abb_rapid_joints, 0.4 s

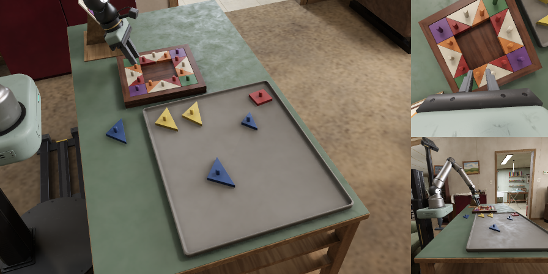R joints -57 29 -29 125 -9 18 63, 461 186 76, 32 -13 -94, -38 -92 0, 28. Torso joints 484. Base. Camera 394 -947 800, 18 68 -71, 95 -30 -5
MoveAbsJ [-56.8,28.9,-29.3,124.6,-9.2,17.6,63.2], vmax, fine, tool0;
g_MoveTo 27.9;
Set_torso [483.7];
Set_base [0.0,0.0,0.0];

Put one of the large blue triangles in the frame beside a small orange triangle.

MoveAbsJ [-49.5,25.8,-30.0,125.2,-7.8,20.3,60.0], vmax, fine, tool0;
Set_base [0.0,-0.1,0.0];
